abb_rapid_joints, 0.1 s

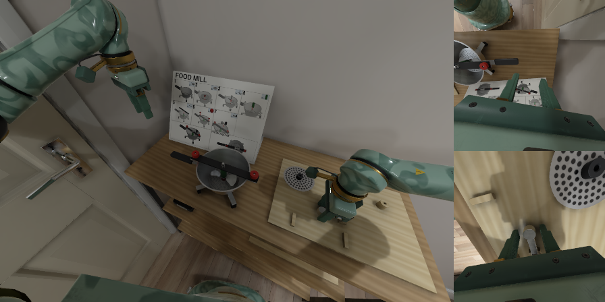R joints 99 59 -113 125 -127 86 -31, 381 -256 25, -1 -1 -100, 96 -27 0, 42. L joints 98 51 -69 90 147 -143 -116, 515 317 244, 0 -1 -100, 52 85 -1, 42. Torso joints 317. Base. Camera 153 11 493, 68 10 -73, 14 -99 0
T_ROB_R: MoveAbsJ [99.2,58.9,-113.0,124.9,-127.2,85.8,-31.4], vmax, fine, tool0;
T_ROB_R: g_MoveTo 42.2;
T_ROB_L: MoveAbsJ [98.2,50.9,-69.2,89.9,147.2,-143.3,-115.5], vmax, fine, tool0;
T_ROB_L: g_MoveTo 42.2;
Set_torso [317.4];
Set_base [0.0,0.0,0.0];

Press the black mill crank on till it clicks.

T_ROB_R: MoveAbsJ [99.2,59.0,-113.0,125.0,-127.2,85.8,-31.4], vmax, fine, tool0;
Set_base [-0.1,-0.1,0.0];
